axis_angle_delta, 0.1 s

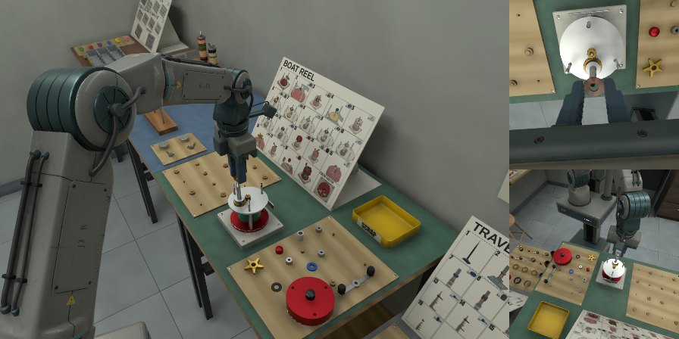R 435 441 171, 0 0 -100, 21 -98 0, 23. Camera 266 -257 731, 23 76 -61, 94 -33 -5

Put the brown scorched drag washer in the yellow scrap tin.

position: 2.3 -0.9 0.4; rotation: 0.14 -0.92 0.37 2.7; gripper: 1.4
